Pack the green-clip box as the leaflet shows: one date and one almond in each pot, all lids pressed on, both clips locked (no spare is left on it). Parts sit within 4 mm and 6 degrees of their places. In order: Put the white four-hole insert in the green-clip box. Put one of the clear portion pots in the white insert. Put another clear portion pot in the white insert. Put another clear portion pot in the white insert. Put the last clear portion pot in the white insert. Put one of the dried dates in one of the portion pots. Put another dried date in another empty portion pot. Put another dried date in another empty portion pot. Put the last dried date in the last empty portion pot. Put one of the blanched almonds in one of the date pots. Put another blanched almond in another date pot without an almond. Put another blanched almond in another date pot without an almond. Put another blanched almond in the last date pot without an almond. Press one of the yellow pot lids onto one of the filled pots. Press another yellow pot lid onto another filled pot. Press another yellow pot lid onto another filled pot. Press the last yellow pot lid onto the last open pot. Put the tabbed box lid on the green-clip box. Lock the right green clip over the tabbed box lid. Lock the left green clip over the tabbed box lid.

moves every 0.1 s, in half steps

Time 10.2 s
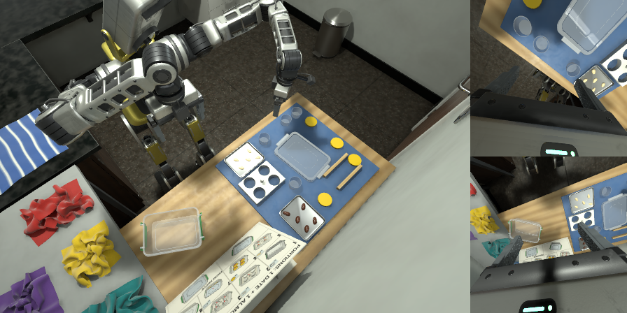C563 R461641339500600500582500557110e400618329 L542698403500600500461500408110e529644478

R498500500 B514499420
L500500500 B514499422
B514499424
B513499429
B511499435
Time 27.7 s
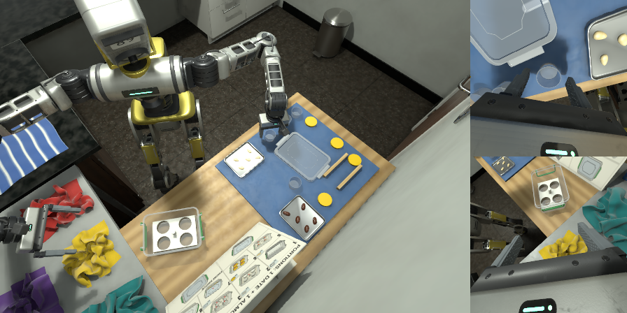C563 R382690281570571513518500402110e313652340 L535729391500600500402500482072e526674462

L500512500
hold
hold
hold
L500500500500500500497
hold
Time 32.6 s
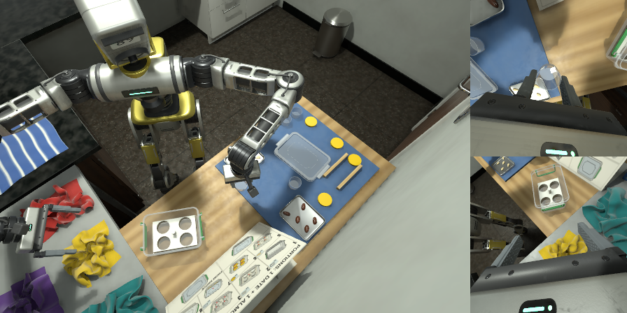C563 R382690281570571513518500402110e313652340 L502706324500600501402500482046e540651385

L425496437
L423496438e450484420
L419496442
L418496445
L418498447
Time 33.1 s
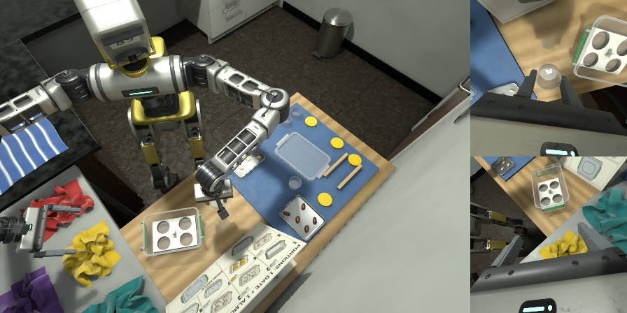C563 R382690281570571513518500402110e313652340 L481705308500600501402500482046e526648364

L420498446
L418498447
L416498445
L414500445
L416500447
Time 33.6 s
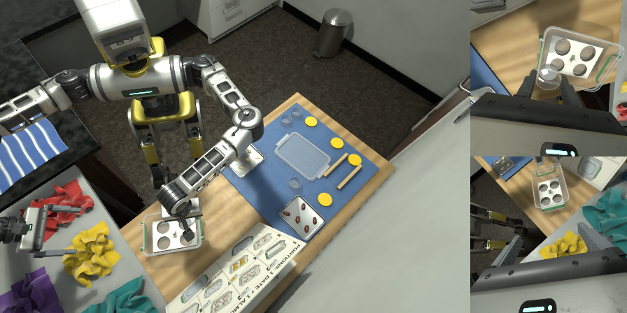C563 R382690281570571513518500402110e313652340 L459704294500600501402500482046e506648348

L421498450
L428500453
L435504458
L444510464
L458516472
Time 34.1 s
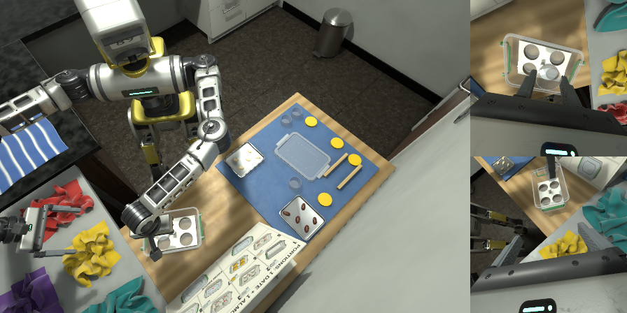C563 R382690281570571513518500402110e313652340 L440705282500600501402500482046e483651340

L471522479
L486524489
L495520495
L500512498
hold
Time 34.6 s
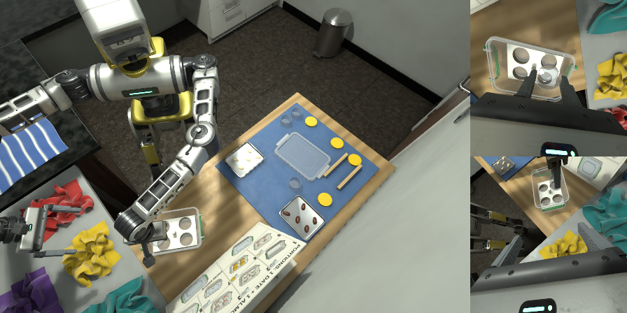C563 R382690281570571513518500402110e313652340 L436710279500600500402500482046e476654339

hold
hold
L500516500
L500534500
L500546500
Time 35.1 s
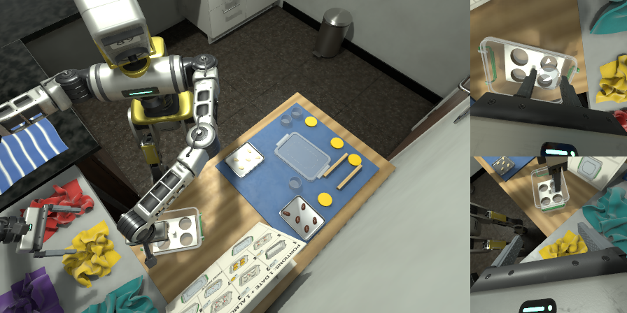C563 R382690281570571513518500402110e313652340 L436715279500600500402500482046e476656339

L500548500
L500550500
L500550500
L500546500
L500538500
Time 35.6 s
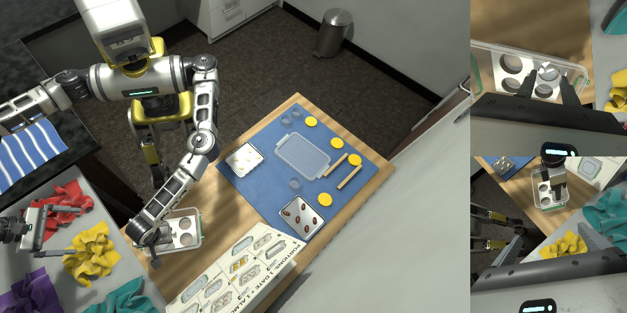C563 R382690281570571513518500402110e313652340 L436728279500600500402500482046e475663339

L500528498
L500520500
L500510500
hold
hold
hold
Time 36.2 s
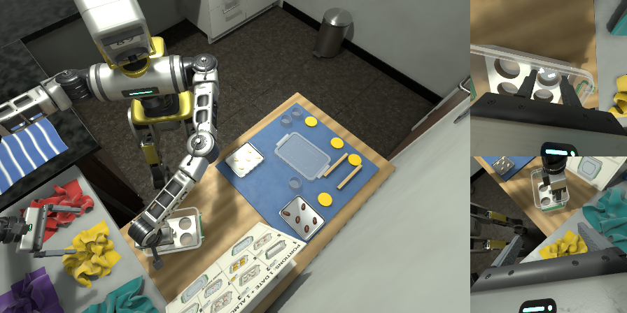C563 R382690281570571513518500402110e313652340 L436731279500600500402500482046e475665339

L500500500500500500510
hold
hold
hold
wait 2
L500482500
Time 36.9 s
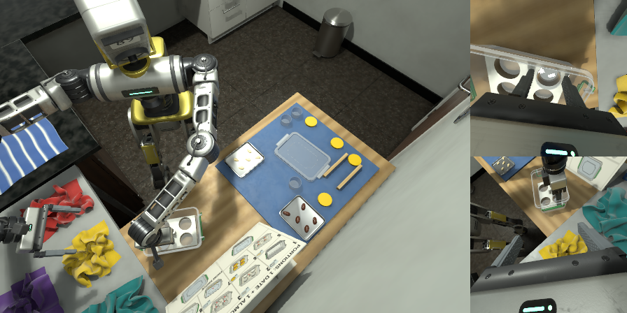C563 R382690281570571513518500402110e313652340 L436731279500600500402500482056e475665339

L498464500
L500442500
L502428502
L516418509
L533422522
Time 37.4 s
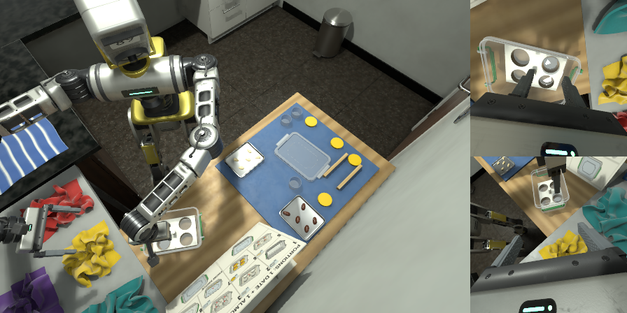C563 R382690281570570513518500402110e313652340 L438714281500600500402500482056e478657339

L556446536
L574474547e599470526
L584494553
L586500555
L588502556
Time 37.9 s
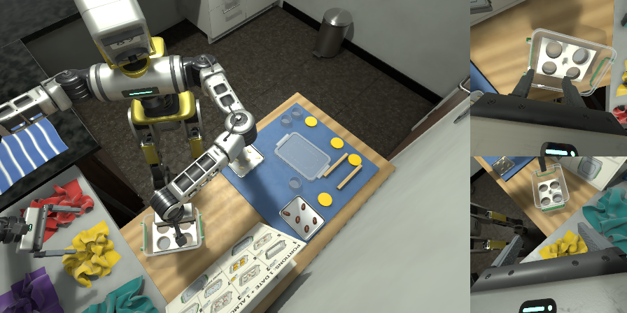C563 R382690281570570513518500402110e313652340 L458708293500600499402500482056e503649346

L588504556
L588504556
L586504556
L586502556
L584502557502500500512
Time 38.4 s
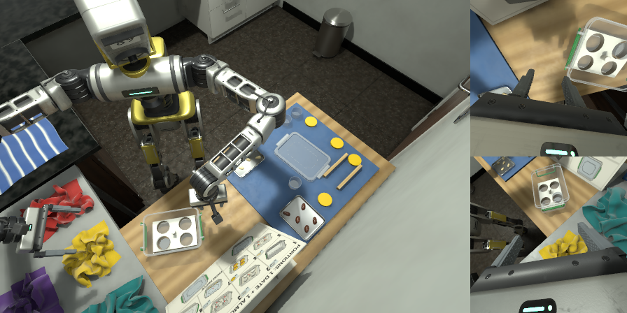C563 R382690281570570513518500402110e313652340 L481709308500600500402500482056e525650362

L585504559
L583504559
L581504562500504500500e549504582
L577504562500506500500
L575504563500506500500
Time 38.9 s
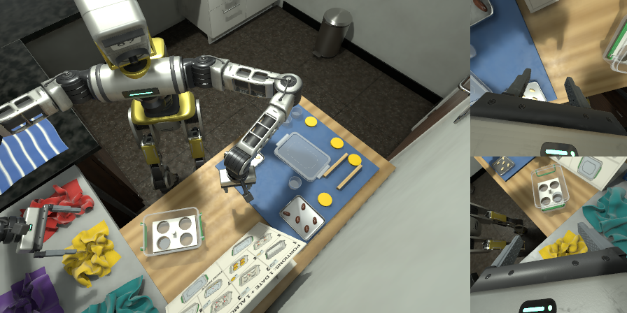C563 R382690281570571513518500402110e313652340 L503710325500600500401500485068e540652384

L576504565502506500500
L578504566502506500500
L578504566500506500500
L578504566500506500500
L577504569502506498500
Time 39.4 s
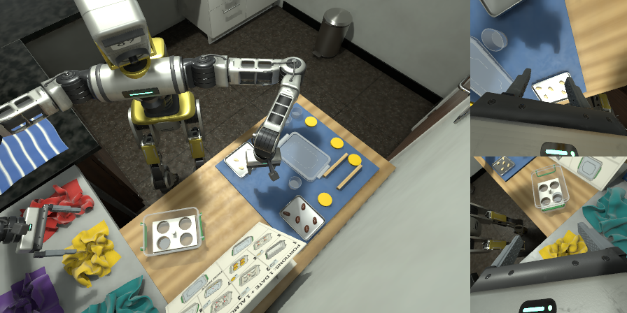C563 R382690281570571513518500402110e313652340 L524711342500600500400500491068e546658409

L573504571502506498500
L568504574500504500500
L559504582500506500500
L550502590502508500500
L539500594502508500500
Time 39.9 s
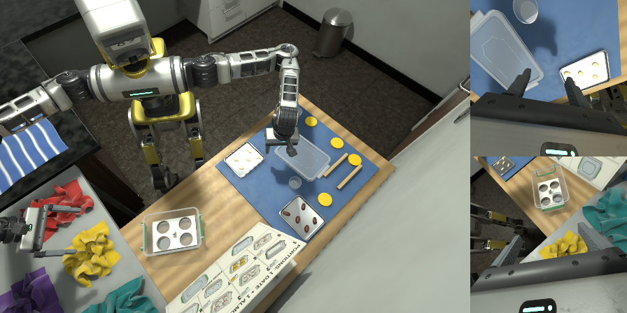C563 R382690281570571513518500402110e313652340 L540711364500600500400500497068e544664433

L533502595500508500500e463530591
L529504596500508500500
L529504594500508500500
L527504595502508500500e450500577
L528504592502510500500e448478575
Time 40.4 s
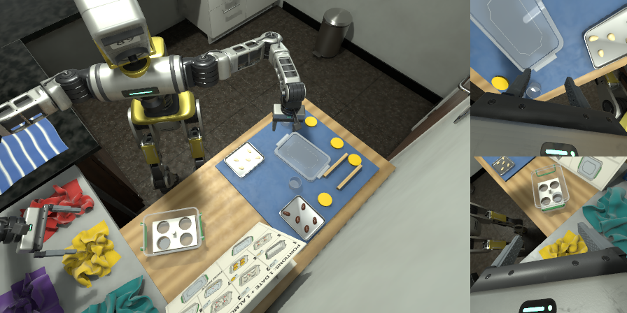C563 R382690281570571513518500402110e313652340 L547712389500600500400500505068e532670457

L528504590502510500500
L525504587500508500500
L523510575500506500500
L518520562502506500500
L512530540e474508521
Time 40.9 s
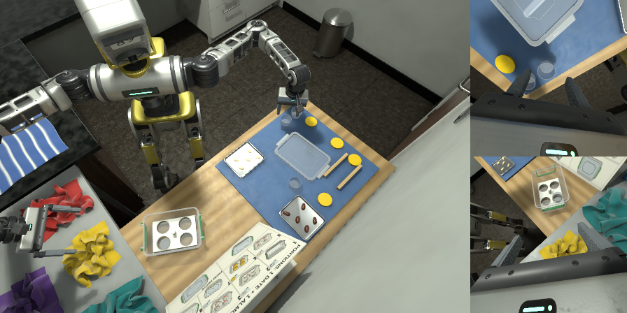C563 R382690281570571513518500402110e313652340 L553716409500600500401500512068e518667471

L507536523
L502534510
L501526504
hold
L500504500
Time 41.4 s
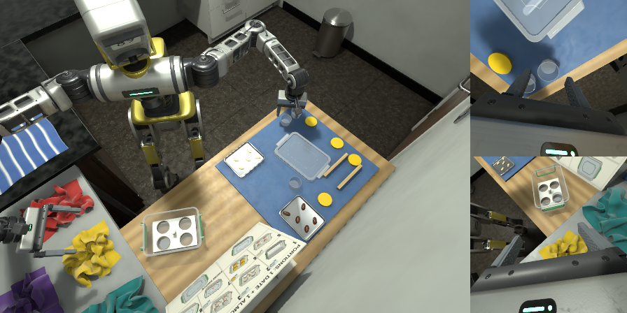C563 R382690281570571513518500402110e313652340 L554722411500600500401500512068e516669473

hold
hold
L500510500500500500492
L502522500
L502528500e500510498
L500528498
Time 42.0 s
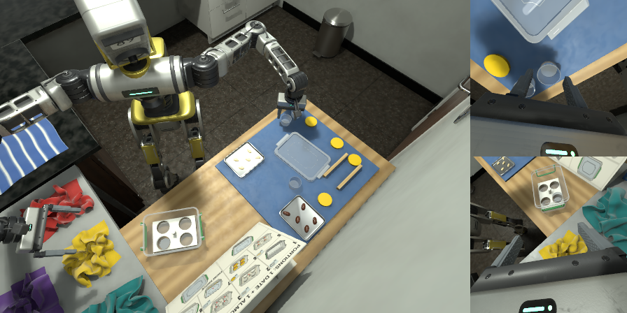C563 R382690281570571513518500402110e313652340 L554727411500600500401500512060e516670473

L498524500
L500518500
L500510500
hold
hold
hold
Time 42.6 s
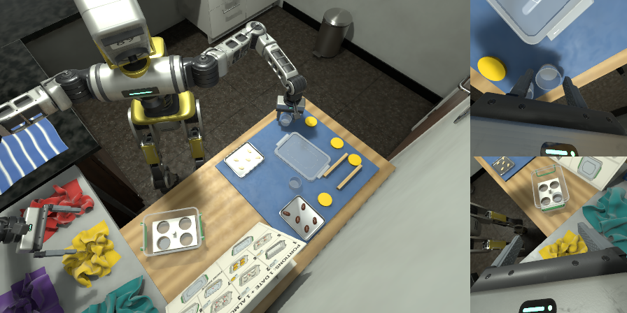C563 R382690281570571513518500402110e313652340 L554730411500600500401500512060e516670472

L500500500500500500497
hold
L500500500500500500497
hold
L500500500500500500497
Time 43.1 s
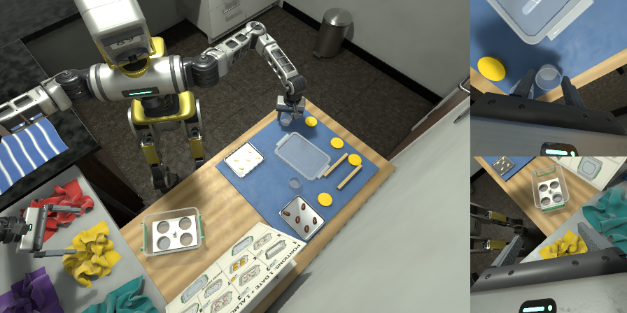C563 R382690281570571513518500402110e313652340 L554730411500600500401500512051e516670472

hold
L500500500500500500497
hold
L500500500500500500497
hold
L500500500500500500497
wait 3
L500484500
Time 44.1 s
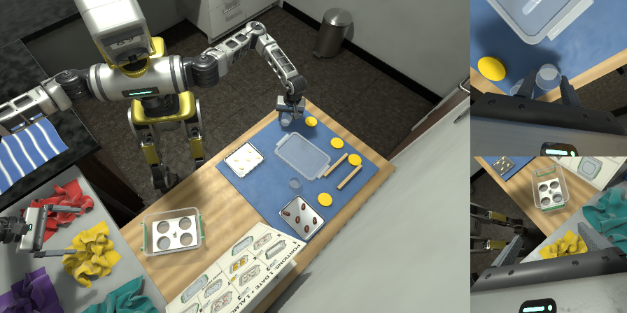C563 R382690281570571513518500402110e313652340 L554730411500600500401500512046e516670472

L500464498
L497446494e502496500
L495438485
L488442458498496500500
L481452432500494500500
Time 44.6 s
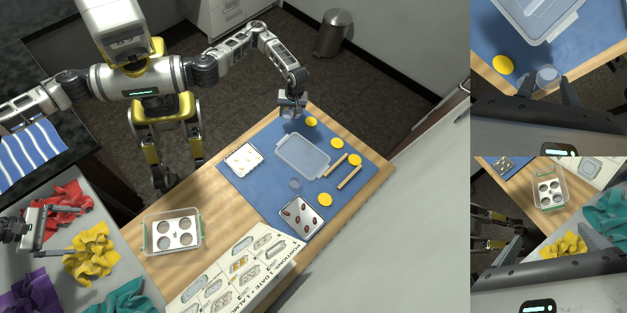C563 R382690282570571513518500402110e313652340 L552717407500600500401500510046e519668471

L475468413500492500500e559494446
L471482406500490500500
L471490404500490500500
L471492404500492500500
L471492406500492500500e553492416
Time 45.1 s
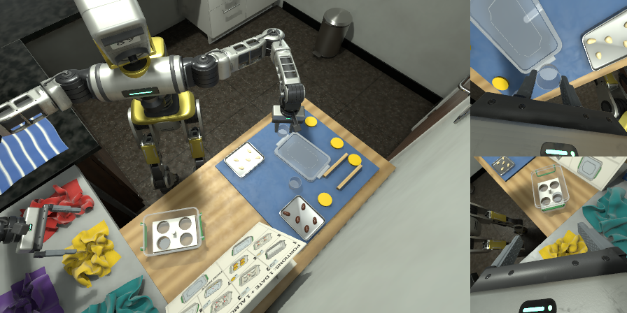C563 R382690281570571513518500402110e313652340 L545711383501600500400501503046e534665453

L471492406500492500500
L472492408498492500500
L468490408498492500500
L460490412500492500500
L451492414500492500500
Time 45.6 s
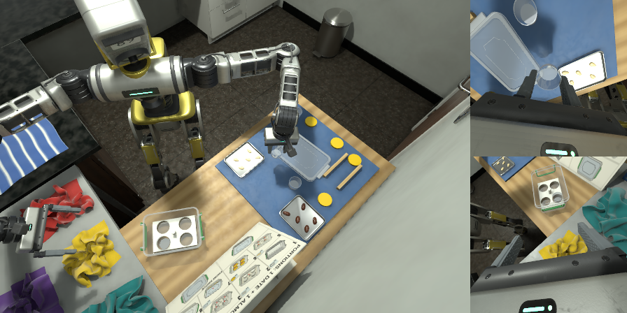C563 R382690281570571513518500402110e313652340 L536709358501600501400501495046e545662429

L442494422498494500500
L435494427498494500500
L432494432500494500500e500482414
L428494435500494500500
L426492435498494500500
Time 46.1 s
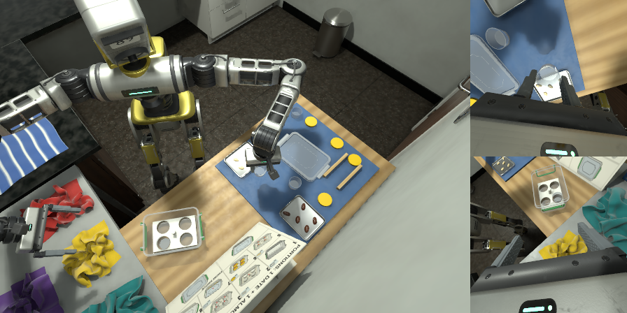C563 R382690281570571513518500402110e313651339 L519707339501600501401501489046e546658405

L425494437
L426494435500496500500
L426494435500494500500e471484412
L426494435498494500500
L429496437498494500500
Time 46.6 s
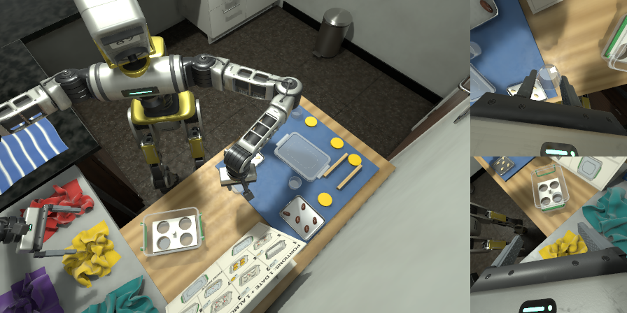C563 R382690281570571513518500402110e313651340 L499705321501600500401501484046e539655381

L427498437
L426498435
L426496433
L428498433
L428498435e430490434
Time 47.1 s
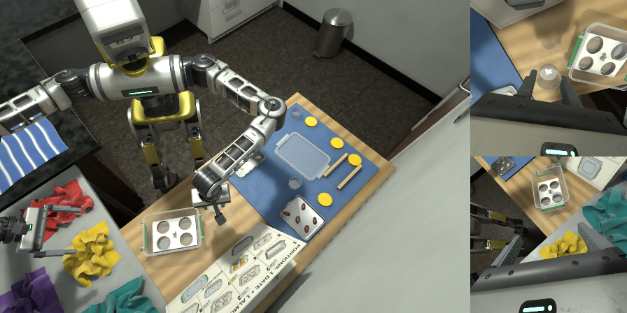C563 R382690281570571513518500402110e313651340 L480705304500600500402500482046e524654360

L428500435
L431498438
L436500443
L443504450
L451508457
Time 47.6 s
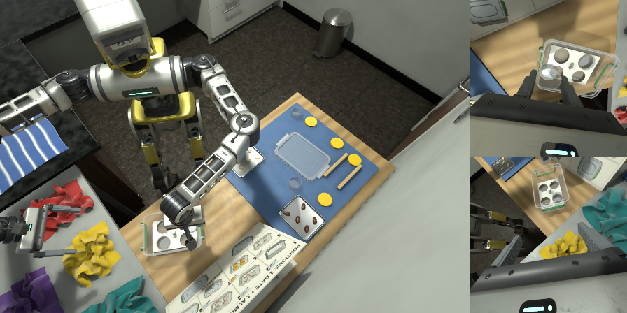C563 R382690281570571513518500402110e313652340 L462705288500600500402500482046e504653346

L463514466
L475520476
L487524486
L495522495
L500514500
